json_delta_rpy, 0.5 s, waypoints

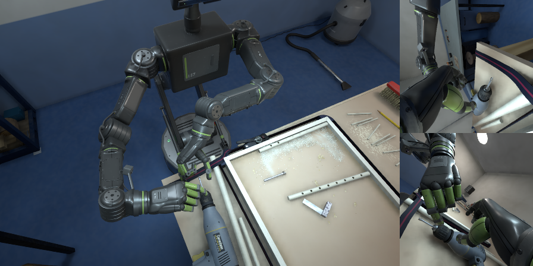R 614 -258 1066, 27 61 -75, 11 75 65, 37, tips 15 11 125, 15 82 125, 6 44 74, -10 40 66, -21 39 60. L 558 -225 1046, 80 0 -60, 14 97 18, 36, tips 15 -11 124, 15 -82 125, 6 -44 74, -10 -40 66, -21 -39 60. Camera 799 -320 1743, -48 21 -85, 41 91 -1

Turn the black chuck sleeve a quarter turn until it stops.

{"right": {"position": {"x": 6.7, "y": 12.8, "z": -35.2}, "rotation": {"roll": 0.7, "pitch": 3.0, "yaw": 3.2}, "thumb": {"thumb_x": 0.0, "thumb_y": -0.1, "thumb_z": 0.0}, "index": {"index_x": 0.6, "index_y": 0.5, "index_z": 0.4}, "middle": {"middle_x": 0.0, "middle_y": 0.0, "middle_z": 0.1}, "ring": {"ring_x": -0.1, "ring_y": 0.3, "ring_z": -0.1}, "little": {"little_x": 0.2, "little_y": 0.0, "little_z": 0.1}}, "left": {"position": {"x": 14.1, "y": 1.3, "z": -30.1}, "rotation": {"roll": 9.3, "pitch": -2.5, "yaw": -0.6}, "thumb": {"thumb_x": 0.0, "thumb_y": 0.1, "thumb_z": 0.0}, "index": {"index_x": -0.6, "index_y": 0.0, "index_z": -0.2}, "middle": {"middle_x": 0.0, "middle_y": 0.0, "middle_z": 0.1}, "ring": {"ring_x": 0.0, "ring_y": -0.1, "ring_z": 0.1}, "little": {"little_x": 0.2, "little_y": 0.0, "little_z": 0.1}}}
